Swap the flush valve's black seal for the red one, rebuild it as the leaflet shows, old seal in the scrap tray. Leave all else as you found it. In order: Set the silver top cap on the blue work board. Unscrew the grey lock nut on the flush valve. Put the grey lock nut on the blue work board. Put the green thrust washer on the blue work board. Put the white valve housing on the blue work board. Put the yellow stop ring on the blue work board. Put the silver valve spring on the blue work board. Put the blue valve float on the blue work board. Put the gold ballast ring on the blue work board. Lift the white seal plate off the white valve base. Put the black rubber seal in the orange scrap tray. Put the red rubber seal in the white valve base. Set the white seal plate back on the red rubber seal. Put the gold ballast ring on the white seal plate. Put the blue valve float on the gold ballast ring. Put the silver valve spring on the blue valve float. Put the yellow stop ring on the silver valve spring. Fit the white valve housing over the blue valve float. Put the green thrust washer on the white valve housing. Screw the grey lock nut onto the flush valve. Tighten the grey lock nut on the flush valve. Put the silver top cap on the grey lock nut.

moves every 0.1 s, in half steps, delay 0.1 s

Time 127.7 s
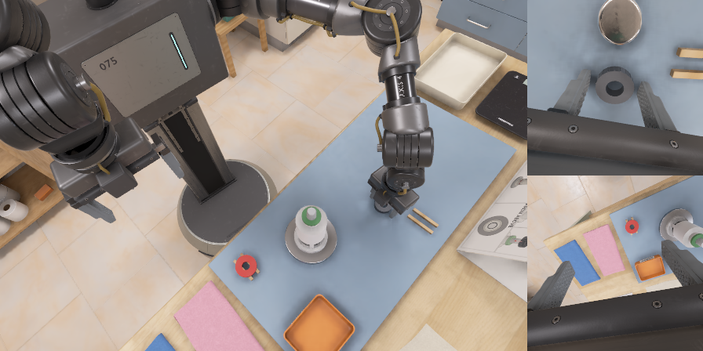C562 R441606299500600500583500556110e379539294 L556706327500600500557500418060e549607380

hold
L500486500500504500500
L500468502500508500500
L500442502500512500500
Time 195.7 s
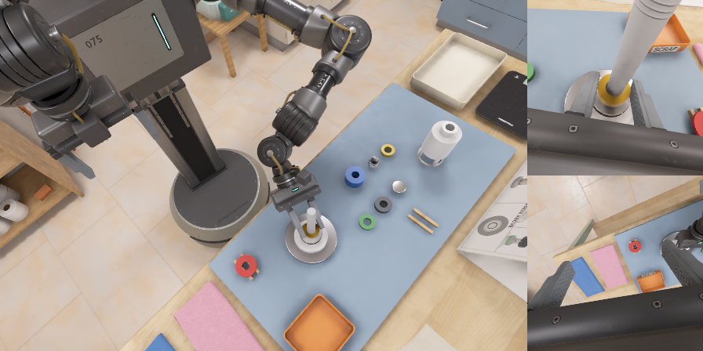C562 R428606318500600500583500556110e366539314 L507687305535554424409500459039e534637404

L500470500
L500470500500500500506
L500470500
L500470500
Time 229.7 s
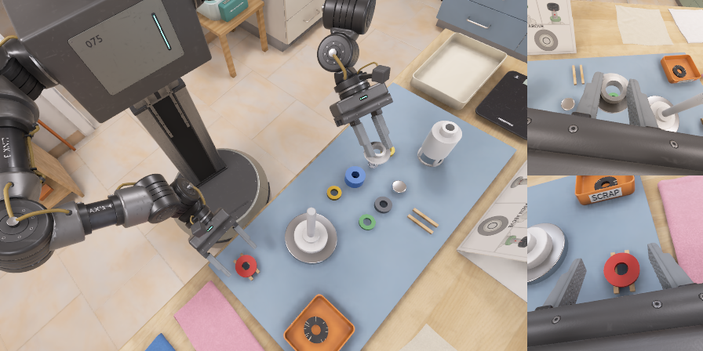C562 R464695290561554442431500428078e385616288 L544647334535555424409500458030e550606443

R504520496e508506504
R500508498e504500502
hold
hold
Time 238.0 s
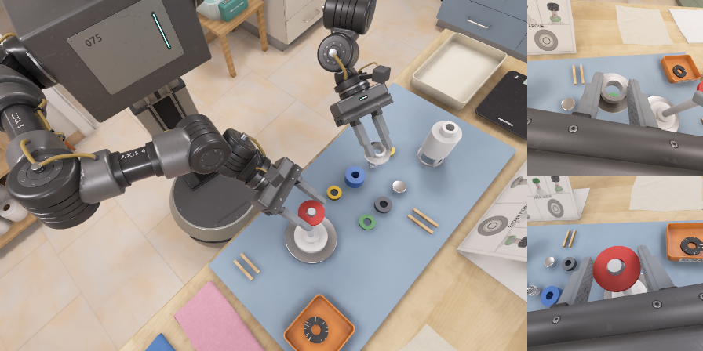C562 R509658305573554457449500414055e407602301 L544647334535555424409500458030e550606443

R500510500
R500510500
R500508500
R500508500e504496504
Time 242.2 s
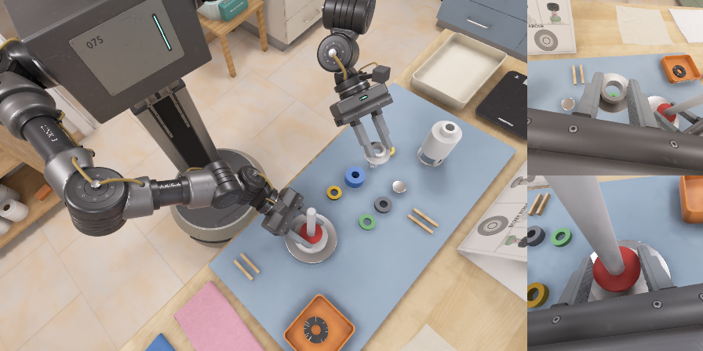C562 R510694305572554457449500414055e410623305 L544647334535555424409500459030e550607443

R500506500
R500506500
R500506500
hold
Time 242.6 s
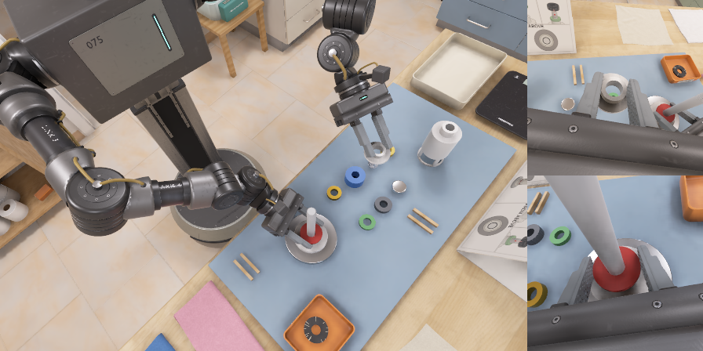C562 R510695305572554457449500414055e410624305 L544647334535555424409500459030e550607443

R500504498
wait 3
R500502500
R500502500500500502519
hold
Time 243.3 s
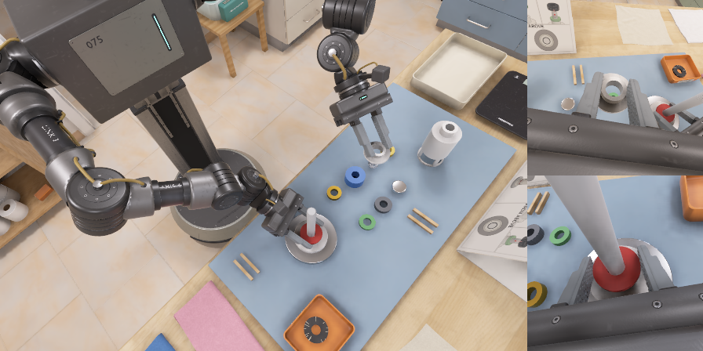C562 R510695305573554457449500414055e410624305 L544647334535555424409500459030e550607443

hold
R500500498
hold
hold
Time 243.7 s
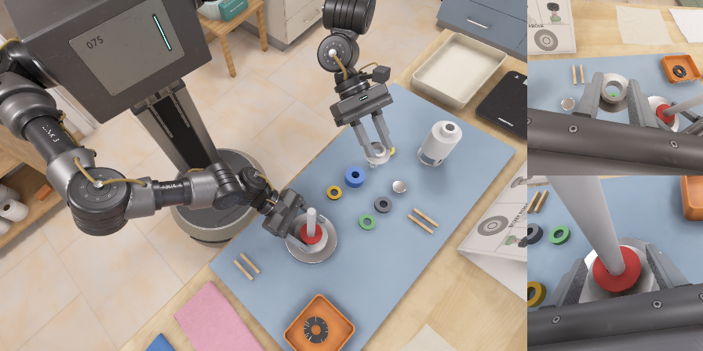C562 R510696305572554457449500414074e410624305 L544647334535555424409500459030e550607443

hold
R486494508
R472490518500500500504e488486488
R458488526
R454488526
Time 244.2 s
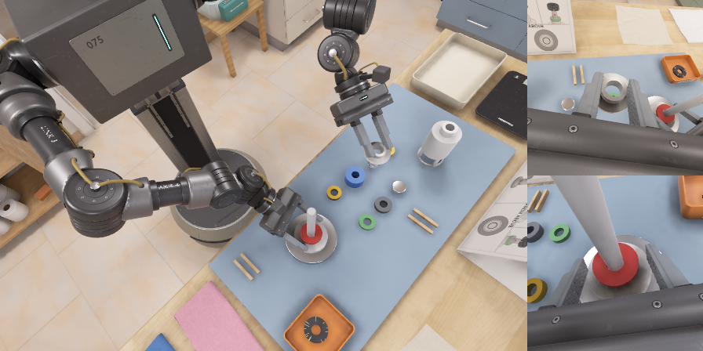C562 R506694307572554457449500414075e408622303 L544647334535555424409500459030e550606443

R452488526
R452484524
R448476517502502502500
R440470507504502506500
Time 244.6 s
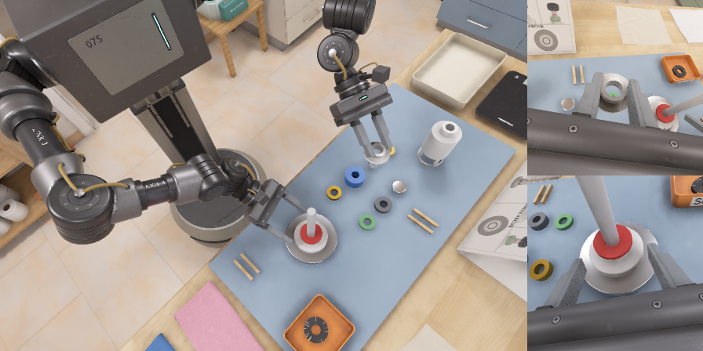C562 R497692312572554457449500414078e403621299 L544647334535555424409500459030e550606443

R430458493506504510500
R422450483508504514500e458466470
R418442477510506514500e460448472
R418440475510506514500
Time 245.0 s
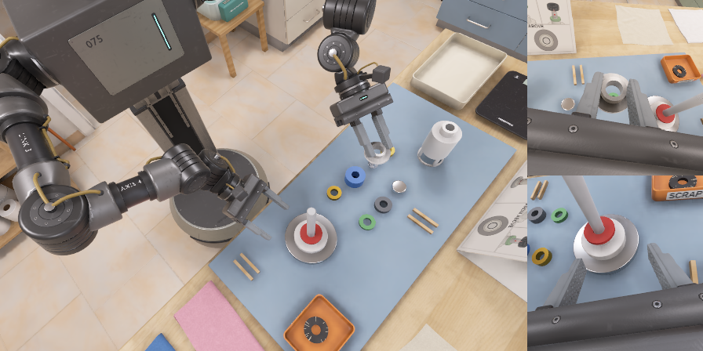C562 R483683310568561458447500415078e394615293 L544647334535555424409500459030e550606443

R416440475510506516500
R414440475510506516505 L498500500
R414438475510506516500e454404486 L486500490
R414436477510506516500e448390493 L472500480
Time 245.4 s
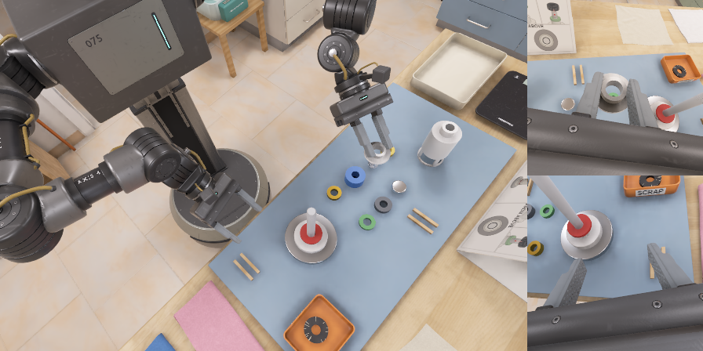C562 R467671306560569460444501417078e385601288 L544647334535555424409500458030e550606442

R418428479510506516497e444376501 L452500466
R420426481512506518500e436382507 L440502455
R426420485514506518500e432396509 L433498447
R430418487516506520500e428410513 L431502445
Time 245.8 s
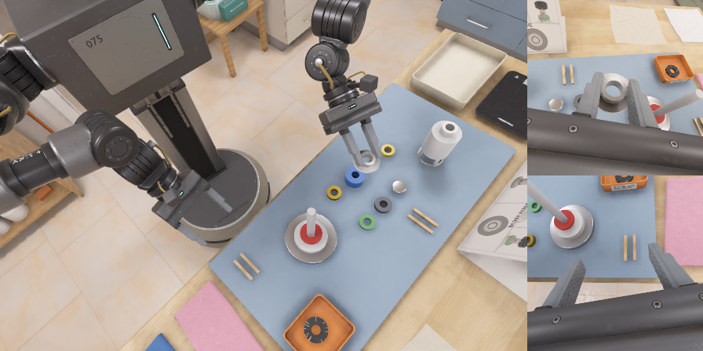C562 R452658302552577463442500419080e373579289 L535647327535555424409500459030e548604428

R434416491516504520500e430404525 L429500443
R436414495516504520500e432408531 L429498441
R438412497514504520500 L431498443
R440410495516506520500e436428535 L433500447
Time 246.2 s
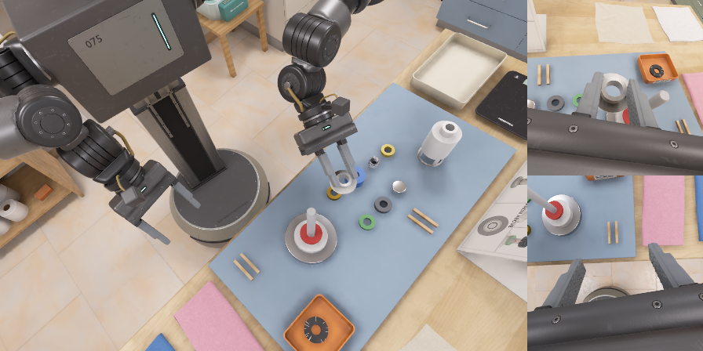C562 R439642300540586470439501421080e359563293 L521647316535555424409500459030e541601410

R440408493516506520500e440426543 L442504455
R442410493516506518500e446432545 L454506466
R446414495514504518500e454434548 L466508476
R452422498514504516500e464442548 L474510486
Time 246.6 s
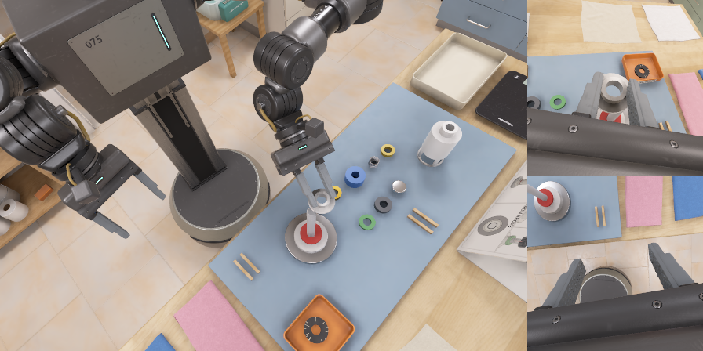C562 R427624299528593477436501423080e348550302 L511648307535555424409500458030e534601398

R462438498510502514500e476450546 L482514490
R472454498508502510500e484460540 L488516492
R486476498e494476524 L492510494
Re498490510
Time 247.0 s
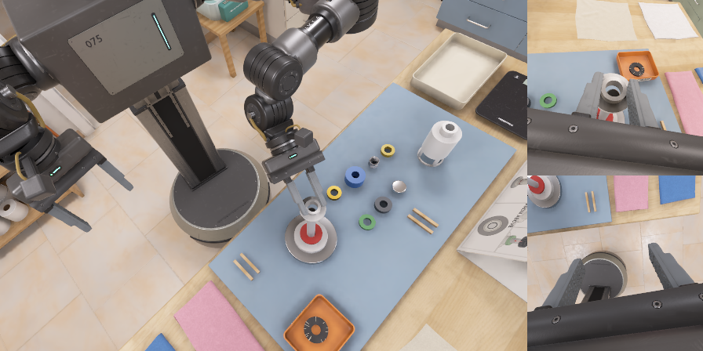C562 R420613298521596483435500424080e344542309 L507651305535555424409500458030e532602395

L500500500
hold
hold
hold
hold
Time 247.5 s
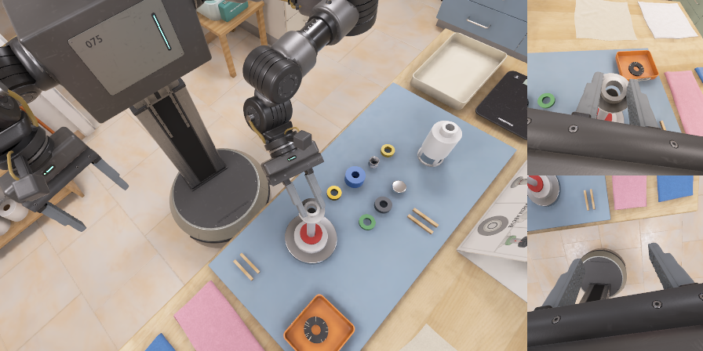C562 R420613298520596483435500424080e344542309 L507651305535555424409500459030e532602395

L500500502
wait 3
L500500500500500500504
L500504500
L500506502
L500510502
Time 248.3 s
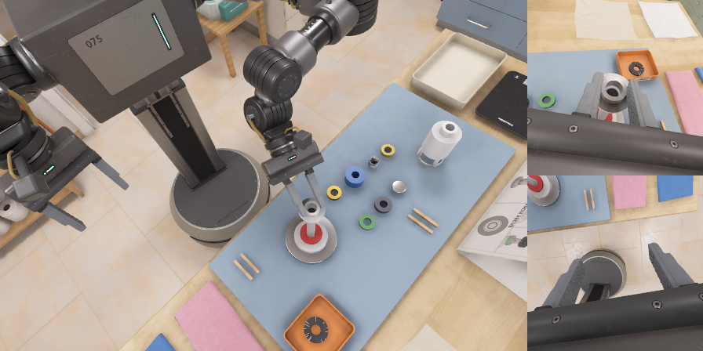C562 R420613298520596483435500424080e344542309 L507651305535555424409500458030e532603395

L500510502
L498510500
L498510500
L498512500
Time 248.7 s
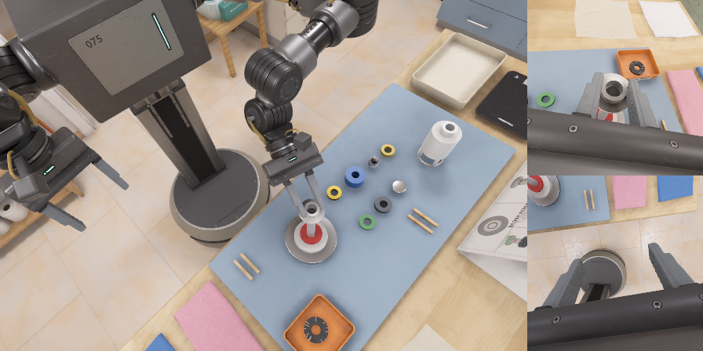C562 R420613298520596483435500424080e344542309 L507653305535554424409500459030e533604395

L500510500
L500508500
L500508500
L500510500
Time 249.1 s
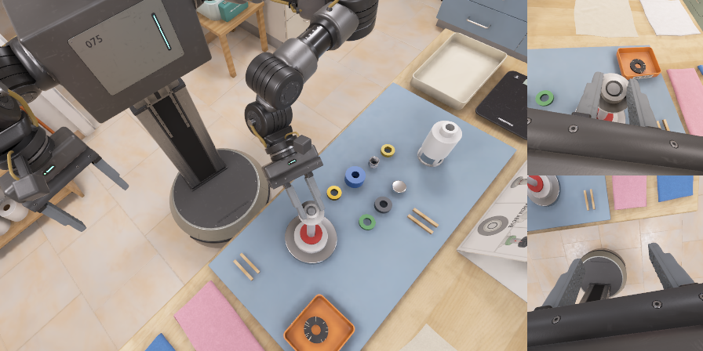C562 R420613298520596483435500424080e344542309 L507655305535555424409500458030e533605395

L500508500
hold
hold
hold
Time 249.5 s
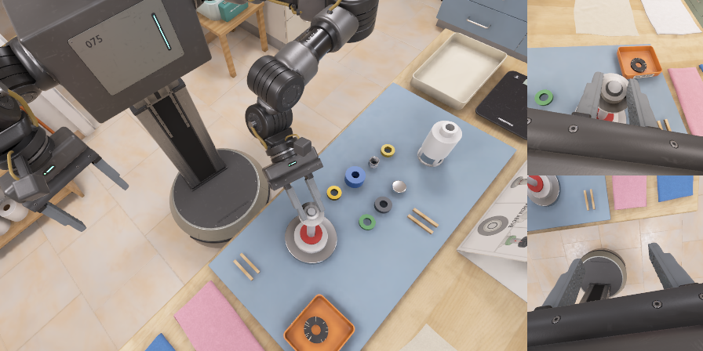C562 R420613298520596483435500424080e344542309 L507657305535555424409500458030e533606395

L500510502
L500522502
L500532500
L500532500
L500530500
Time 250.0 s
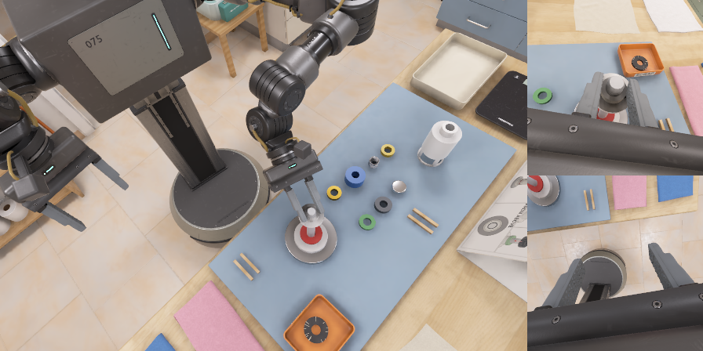C562 R420613298520596483435500424080e344542309 L507661305535555424409500458030e533610395

L500530502
L500530502
L500530502
L500530500
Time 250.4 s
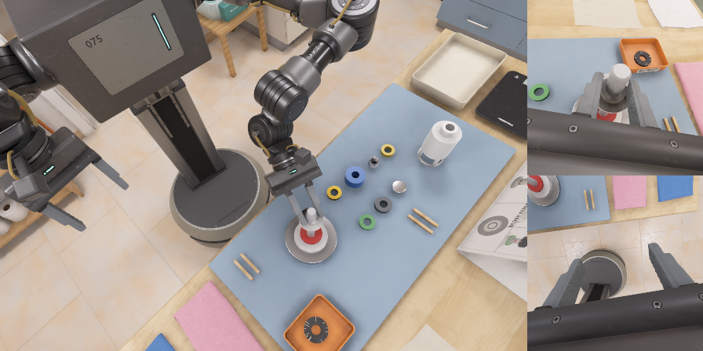C562 R420613298520596483435500424080e344542309 L507667305535555424409500458030e534615396

L500530500
L500532502
L500530502
L500530502
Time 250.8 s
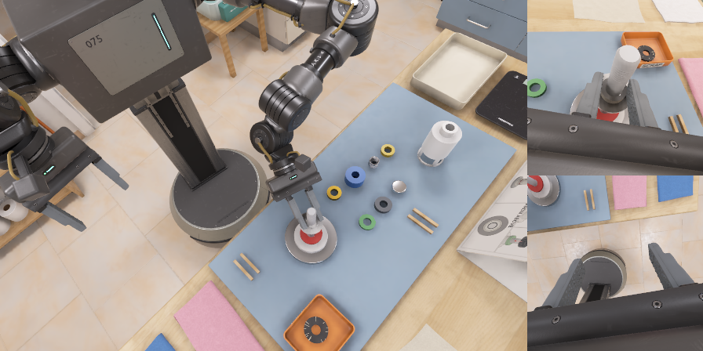C562 R420613298520596483435500424080e344542309 L507673305535555424409500458030e534619397

L500530502
L500530502
L498530502
L498530502
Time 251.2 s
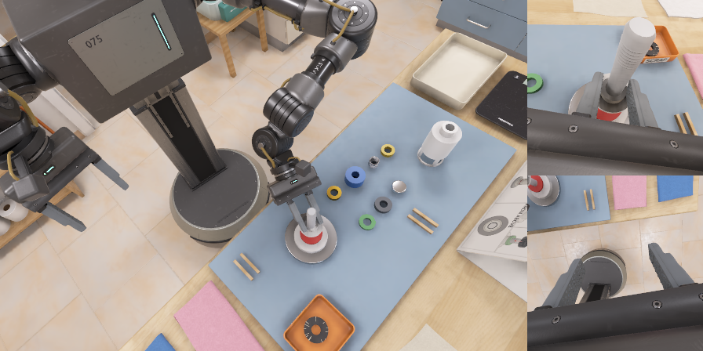C562 R420613298520596483435500424080e344542309 L507679305535555424409500458030e534622398

L498530502
L500530504
L500530504
L500530504
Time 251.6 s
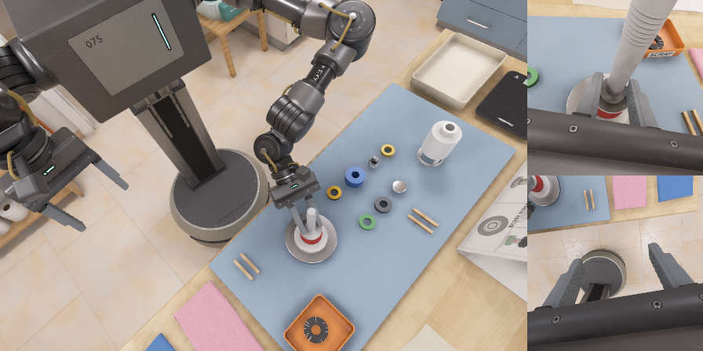C562 R420613298520596483435500424080e344542309 L507685305535554424409500458030e534625399

L498528502
L498518502
hold
hold
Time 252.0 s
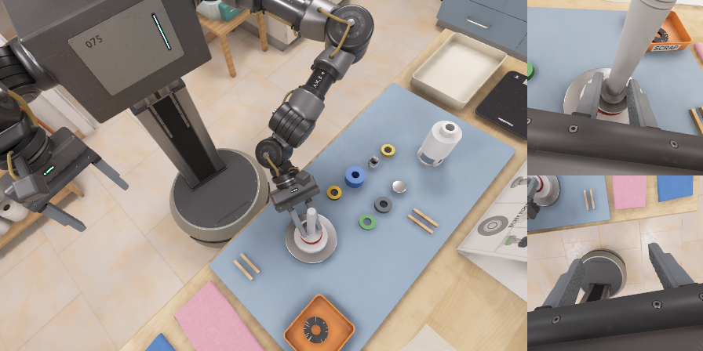C562 R420613298520596483435500424080e344542309 L507689305535554424409500458030e533626398

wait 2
L498502502
L498504502
L498506502
L500504502
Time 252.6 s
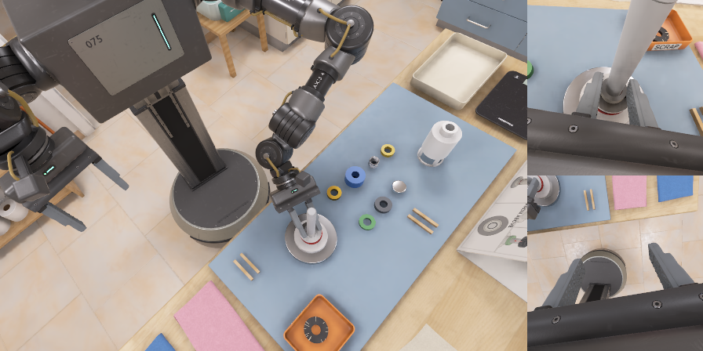C562 R420613298520596483435500424080e344542309 L507690305535554424409500458030e533627398

L500504502
L500504502
L500504502
L500504502
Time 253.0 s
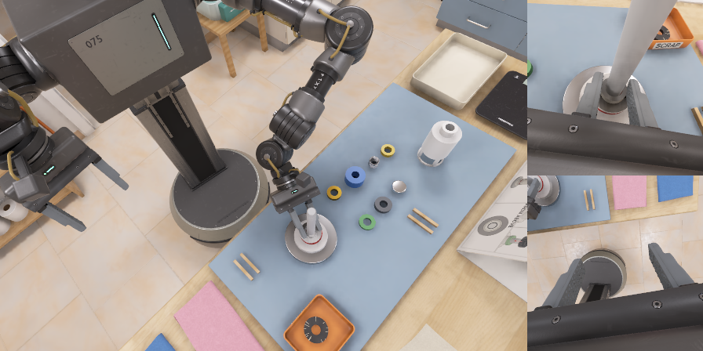C562 R420613298520596483435500424080e344542309 L507691305535554424409500458030e533627398

hold
hold
L498502500
L498500500500500502520
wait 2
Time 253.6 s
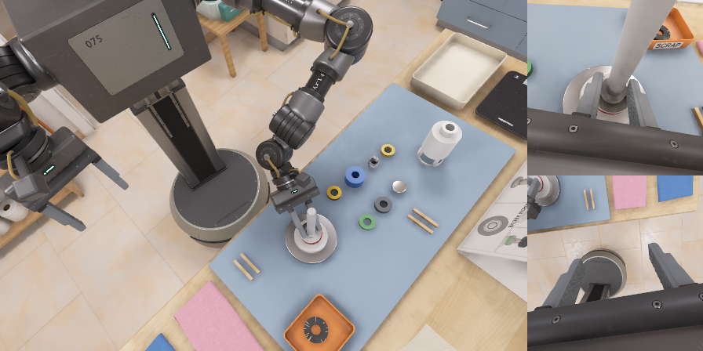C562 R420613298520596483435500424080e344542309 L507691305535555424409500458040e533627398

hold
hold
hold
L496496514
L490492528
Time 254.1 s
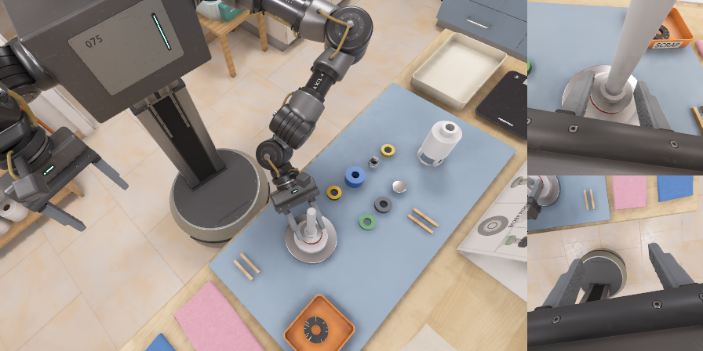C562 R420613298520596483435500424080e344542309 L507691305535555424409499458050e534627399

L484490538
L484488544
L494492548e512500522
L508494550500496500505e516500526
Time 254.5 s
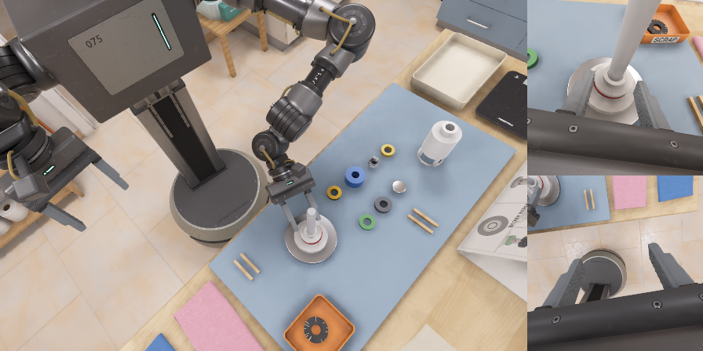C562 R420613298520596483435500424080e344542309 L504689313535554424409499458050e536628403

L531502554500490498500e520502536
L551508561500486500500e525502552
R500500502 L565516565502484500500e529496560
L569516563500484500500e527490560
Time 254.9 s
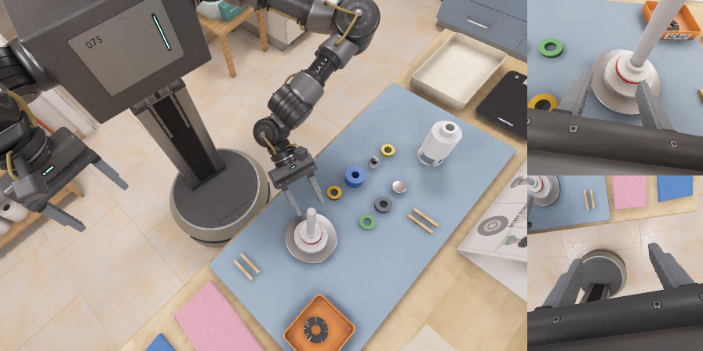C562 R420613298520596483435500424080e344542309 L511689324539555426412500453055e540627412

L565520557500484500500e523486552
L552524547500486500500e518486538
L538530530e510482518
L528536518e502480500
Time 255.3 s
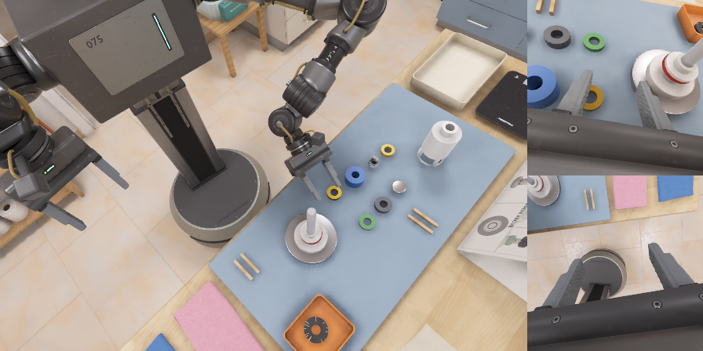C562 R420613298520596483435500424080e344542309 L522693334546555430417499444055e544624419

L520538508
L514532504e496502492
L506520502e498510498
hold
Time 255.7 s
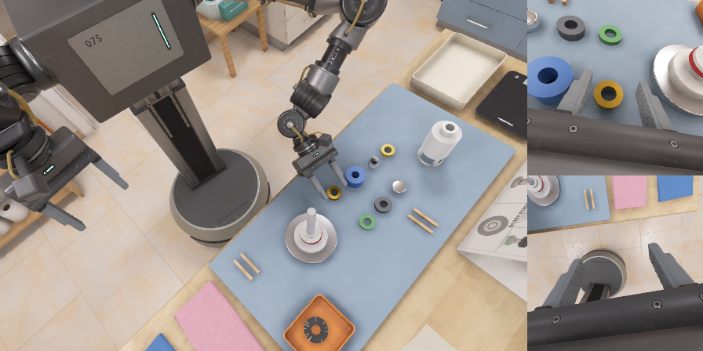C562 R420613298520596483435500424080e344542309 L526700336547555431417500444055e544624418

hold
hold
hold
hold
hold
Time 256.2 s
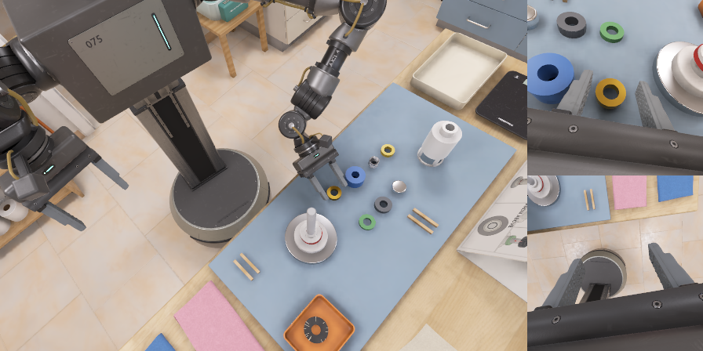C562 R420613298520596483435500424080e344542309 L526701336547555431417500444055e544624419

L500502498
hold
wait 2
L502506502
L504512502500500500503e498512502
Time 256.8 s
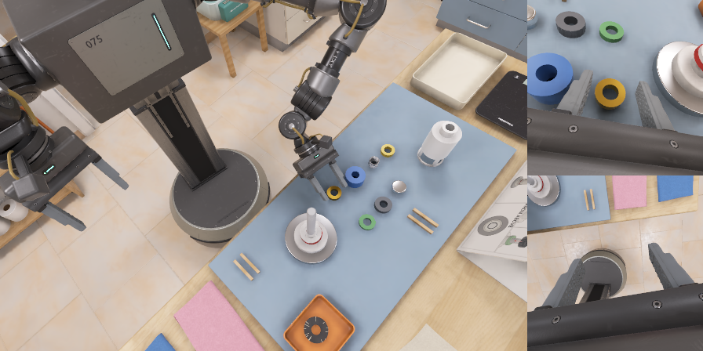C562 R420613298520596483435500424080e344542309 L526701336547555431417500444055e544624418

L504516502e498518504
L502514500e498520506
L500512500500500500496e498518504
L502506500e500516506
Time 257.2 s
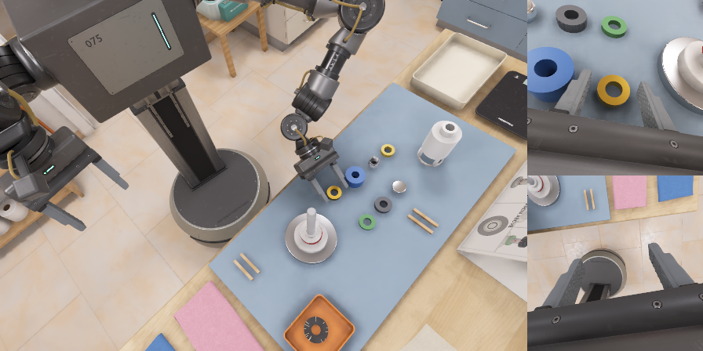C562 R420613298520596483435500424080e344542309 L526704336547555431417500444058e543628419

L500504500e500512504
hold
hold
L500500500500500500495
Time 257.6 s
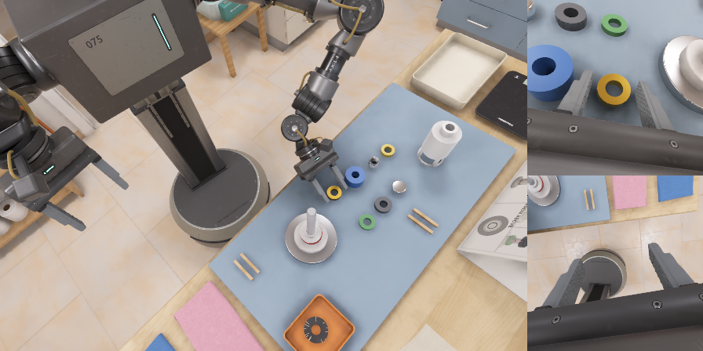C562 R420613298520596483435500424080e344542309 L526705336547555431417500444054e543629420

hold
L500500500500500500495
hold
L500500500500500500495
